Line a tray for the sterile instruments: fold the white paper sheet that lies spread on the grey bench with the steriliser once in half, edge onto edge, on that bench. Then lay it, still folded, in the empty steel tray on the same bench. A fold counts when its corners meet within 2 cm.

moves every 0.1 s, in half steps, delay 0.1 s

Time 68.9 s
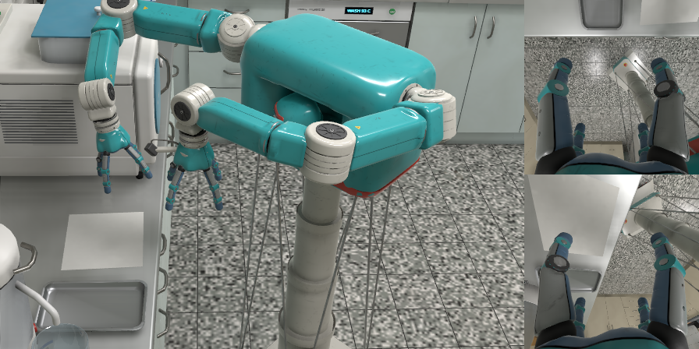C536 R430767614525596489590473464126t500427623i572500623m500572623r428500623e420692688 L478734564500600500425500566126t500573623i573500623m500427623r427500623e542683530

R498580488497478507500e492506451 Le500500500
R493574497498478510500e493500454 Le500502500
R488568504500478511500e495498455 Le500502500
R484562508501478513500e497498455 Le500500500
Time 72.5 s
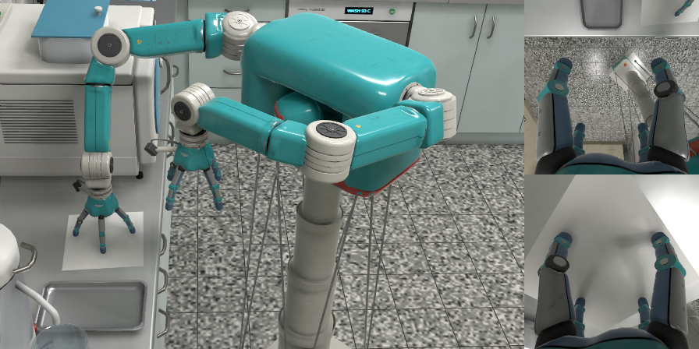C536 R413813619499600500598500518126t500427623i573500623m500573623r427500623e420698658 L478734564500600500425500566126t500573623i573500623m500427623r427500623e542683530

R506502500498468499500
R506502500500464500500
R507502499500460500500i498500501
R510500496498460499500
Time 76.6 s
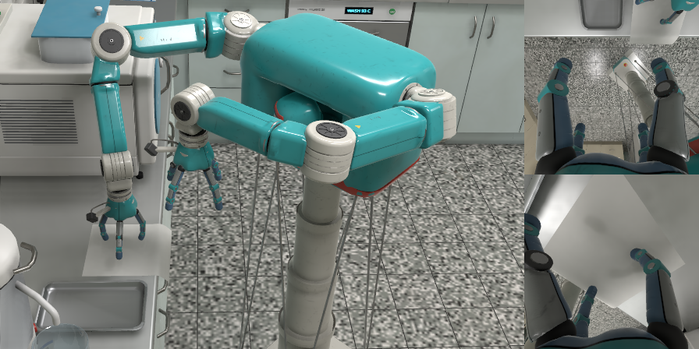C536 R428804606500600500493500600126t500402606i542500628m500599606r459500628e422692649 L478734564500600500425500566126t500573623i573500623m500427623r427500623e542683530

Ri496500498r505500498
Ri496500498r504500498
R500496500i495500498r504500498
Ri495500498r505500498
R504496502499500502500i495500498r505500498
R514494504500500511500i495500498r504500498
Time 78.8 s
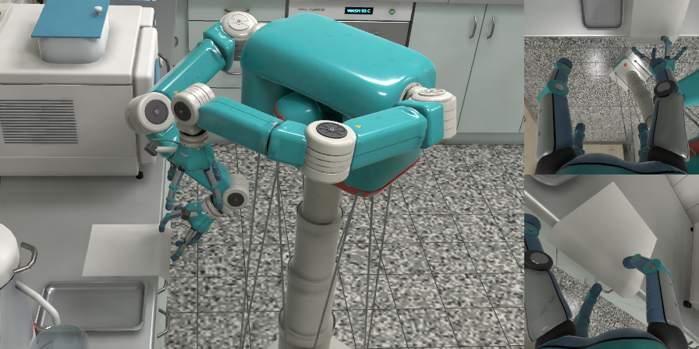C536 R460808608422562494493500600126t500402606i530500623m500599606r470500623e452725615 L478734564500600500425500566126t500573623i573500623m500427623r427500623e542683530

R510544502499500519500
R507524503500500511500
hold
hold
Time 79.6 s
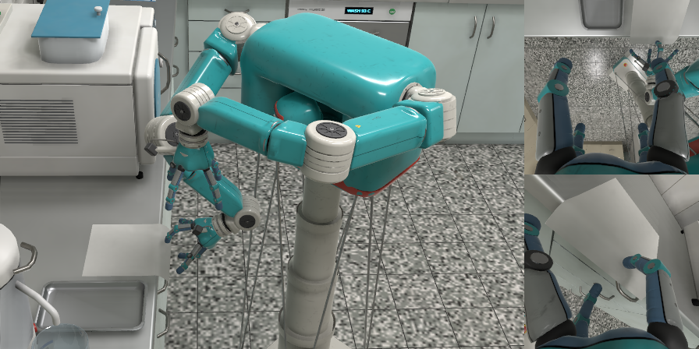C536 R461816608415552494493500600126t500402606i530500623m500599606r470500623e459733615 L478734564500600500425500566126t500573623i573500623m500427623r427500623e542683530

R474510494500500511500
R468504498
R470500500
R477496499
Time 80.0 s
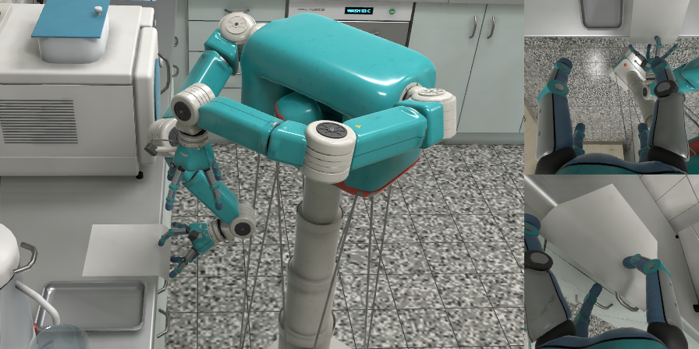C536 R455818607412547494493500600126t500402606i530500623m500599606r470500623e459734616 L478734564500600500425500566126t500573623i573500623m500427623r427500623e542683530

R489488500
R500478500
R506472500
R512472503
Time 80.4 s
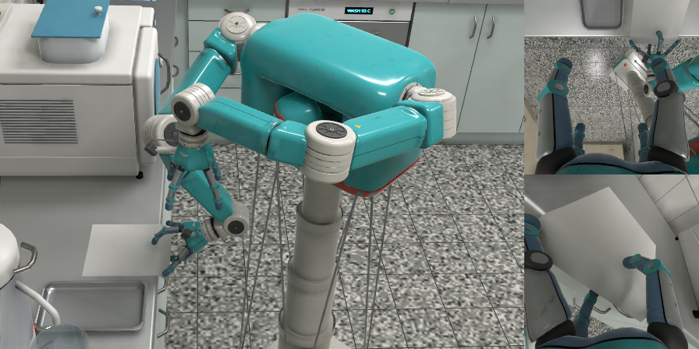C536 R453815607412547494493500600126t500402606i530500623m500599606r470500623e457731616 L478734564500600500425500566126t500573623i573500623m500427623r427500623e542683530

R512474503
R512478503
R508486501
hold
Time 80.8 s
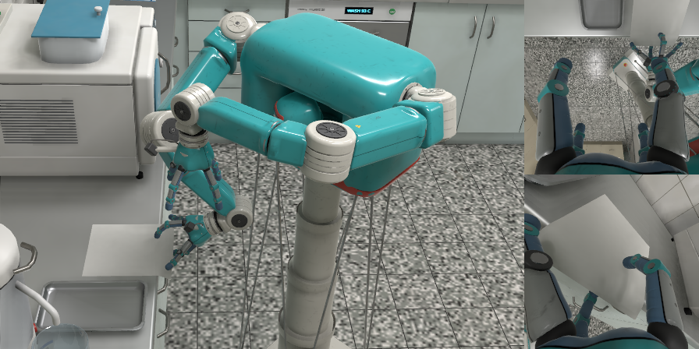C536 R455811607412547494493500600126t500402606i530500623m500599606r470500623e456729615 L478734564500600500425500566126t500573623i573500623m500427623r427500623e542683530

hold
hold
Ri495500500r505500500
Ri493500501r507500501
hold
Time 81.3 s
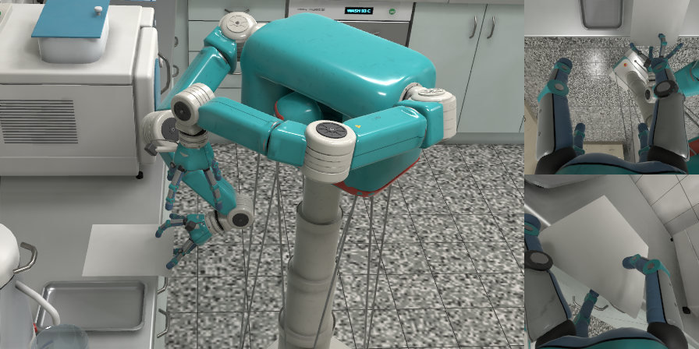C536 R455810607412547494493500600126t500402606i527500624m500599606r473500624e456729614 L478734564500600500425500566126t500573623i573500623m500427623r427500623e542683530

Ri493500501r507500501
Ri492500500r507500500
Ri492500500r508500500
Ri490500499r509500499
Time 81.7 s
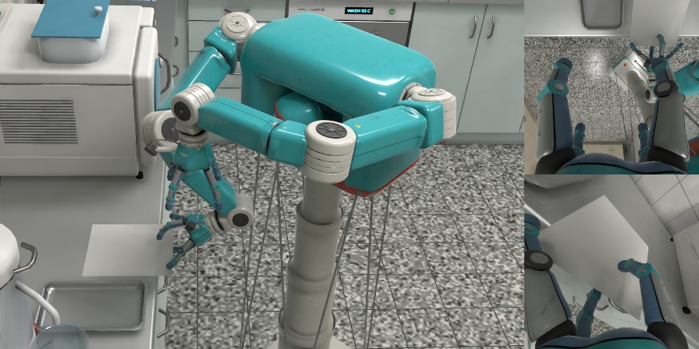C536 R455810607412547494493500600126t500402606i519500625m500599606r481500625e456729614 L478734564500600500425500566126t500573623i573500623m500427623r427500623e542683530

Ri490500498r510500498
Ri489500496r511500497
Ri489500496r511500496
Rr508500497
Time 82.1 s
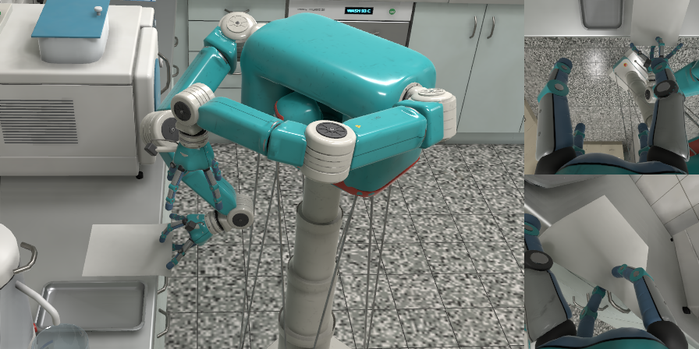C536 R455810607412547494493500600126t500402606i507500622m500599606r493500622e456729614 L478734564500600500425500566126t500573623i573500623m500427623r427500623e542683530

Rr505500498
hold
hold
hold
hold
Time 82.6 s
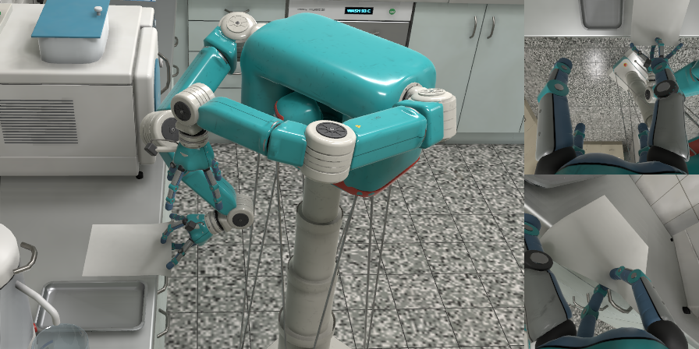C536 R455810607412547494493500600126t500402606i506500622m500599606r493500622e456729614 L478734564500600500425500566126t500573623i573500623m500427623r427500623e542683530

hold
hold
hold
R495492502500500489500
R488484502500500478500
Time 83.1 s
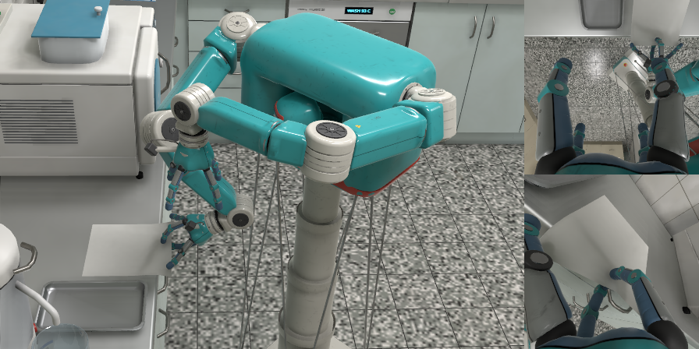C536 R455810607413549494493500600126t500402606i506500622m500599606r493500622e455727615 L478734564500600500425500566126t500573623i573500623m500427623r427500623e542683530

R482478501502500470500
R478476500501500466500
R472472499503500462500
R470470500503500462500
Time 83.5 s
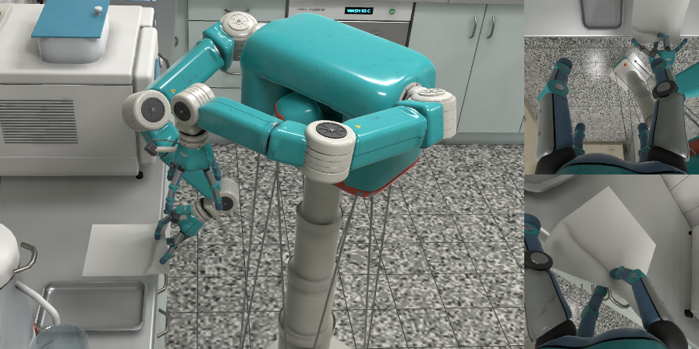C536 R450806607428569495493500600126t500402606i506500622m500599606r493500622e442714619 L478734564500600500425500566126t500573623i573500623m500427623r427500623e542683530

R468468500503500462500
R468468500503500462500
R468468500503500462500e452422558
R468468500504500460500
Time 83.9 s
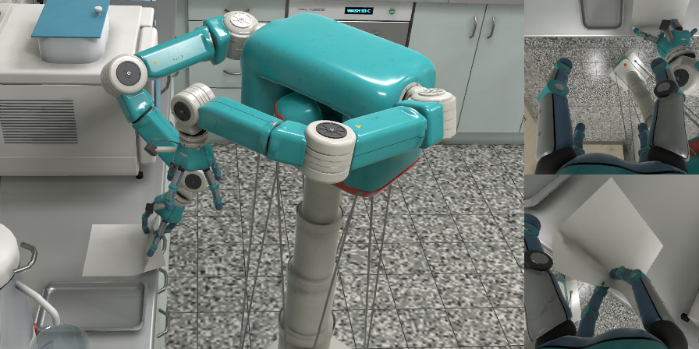C536 R443800607450587497493500600126t500402606i506500622m500599606r493500622e430697631 L478734564500600500425500566126t500573623i573500623m500427623r427500623e542683530

R470470500502500460500
R472472499501500461500
R478476500502500468500e480466554
R483480499502500475500e485488546
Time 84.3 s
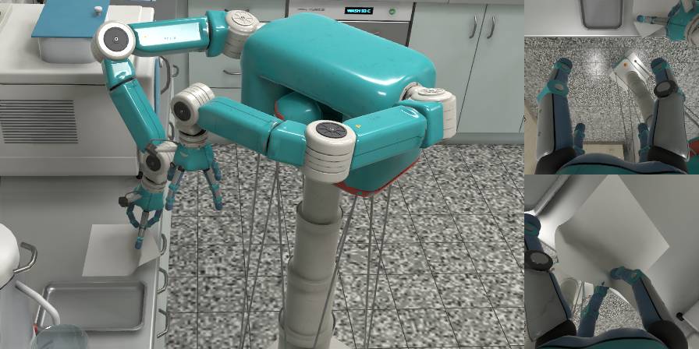C536 R438795607476597499493500600126t500402606i506500622m500599606r493500622e424686644 L478734564500600500425500566126t500573623i573500623m500427623r427500623e542683530

R491490501500500485500
R497496501500500494500
hold
hold
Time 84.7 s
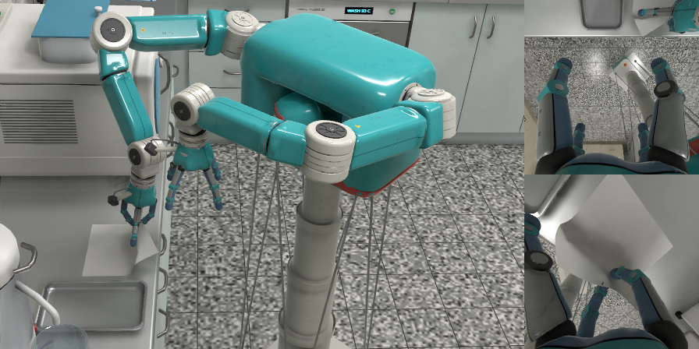C536 R437794606483599499493500600126t500402606i506500622m500599606r493500622e423685648 L478734564500600500425500566126t500573623i573500623m500427623r427500623e542683530

hold
hold
hold
hold
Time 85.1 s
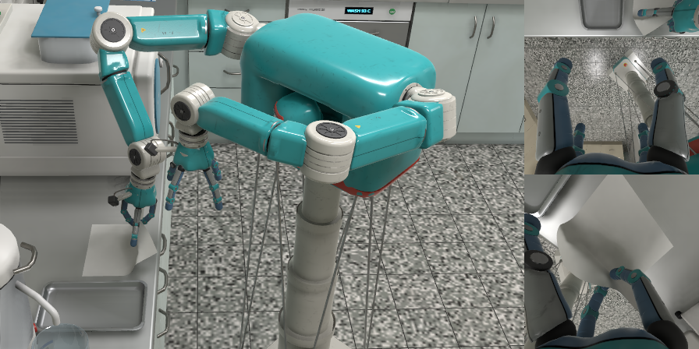C536 R437794606483599499493500600126t500402606i506500622m500599606r493500622e423685648 L478734564500600500425500566126t500573623i573500623m500427623r427500623e542683530

hold
hold
hold
hold
hold
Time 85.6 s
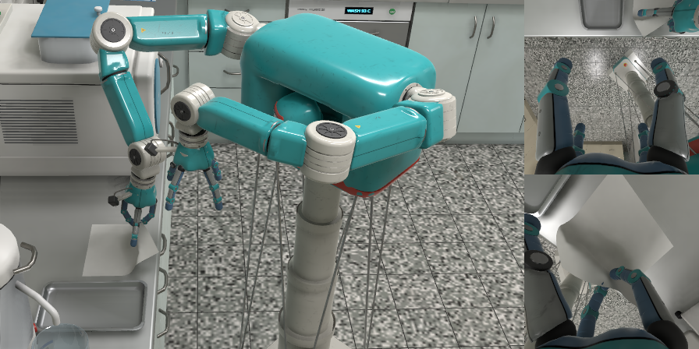C536 R437794606483599499493500600126t500402606i506500622m500599606r493500622e423685648 L478734564500600500425500566126t500573623i573500623m500427623r427500623e542683530

hold
hold
hold
hold
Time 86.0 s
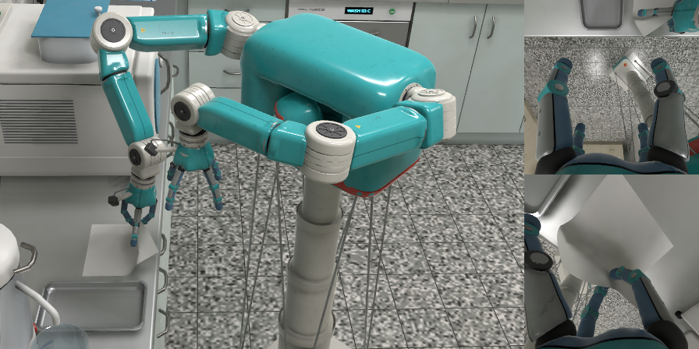C536 R437794606483599499493500600126t500402606i506500622m500599606r493500622e423685648 L478734564500600500425500566126t500573623i573500623m500427623r427500623e542683530

hold
hold
hold
hold
hold
